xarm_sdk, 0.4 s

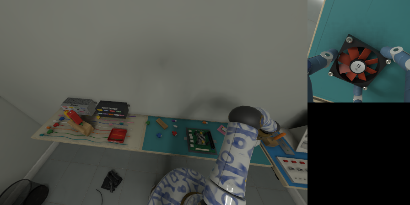R 537 -241 31, 0 0 -100, 95 31 0, 84, tips 0 -48 146, 46 24 146, -45 24 147. Base. Head 25 45. Camera 14 185 753, 64 30 -71, 42 -91 0
arm.set_servo_cartesian([536.5, -241.4, 31.2, 180.0, -0.1, 107.8])
arm.set_gripper_position(503)
arm.move_thumb(0.0, -47.7, 146.3)
arm.move_index(45.6, 24.0, 146.5)
arm.move_middle(-45.1, 23.9, 146.7)
base.move(0.0, 0.0, 0.0)
head.move(25.1, 45.1)

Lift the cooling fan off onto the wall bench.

arm.set_servo_cartesian([540.3, -240.1, 17.1, 179.9, 0.0, 107.8])
arm.set_gripper_position(413)
arm.move_thumb(0.0, -41.5, 145.5)
arm.move_index(26.6, 18.0, 144.5)
arm.move_middle(-27.1, 18.9, 144.7)
base.move(0.0, -0.1, 0.0)
